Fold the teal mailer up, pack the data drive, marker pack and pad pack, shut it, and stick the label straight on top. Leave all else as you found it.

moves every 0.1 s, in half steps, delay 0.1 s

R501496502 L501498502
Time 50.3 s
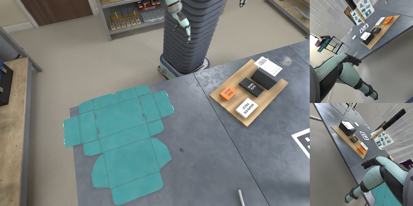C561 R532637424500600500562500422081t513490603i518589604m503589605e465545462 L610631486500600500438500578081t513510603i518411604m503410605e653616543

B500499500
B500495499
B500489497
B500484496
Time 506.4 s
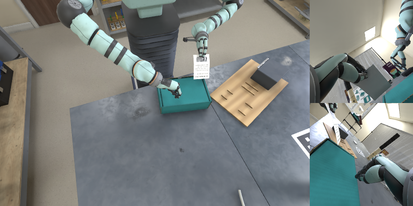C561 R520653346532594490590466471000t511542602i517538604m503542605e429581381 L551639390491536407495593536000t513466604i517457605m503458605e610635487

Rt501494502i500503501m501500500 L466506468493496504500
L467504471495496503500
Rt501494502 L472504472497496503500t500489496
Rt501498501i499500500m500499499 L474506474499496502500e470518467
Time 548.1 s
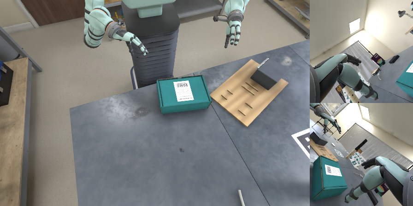C561 R481622378545583466565444449081t513490603i518589604m503590605e409653437 L578622390485565425512576564081t513511603i518411604m503410605e627588494

hold
hold
hold
hold
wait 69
done
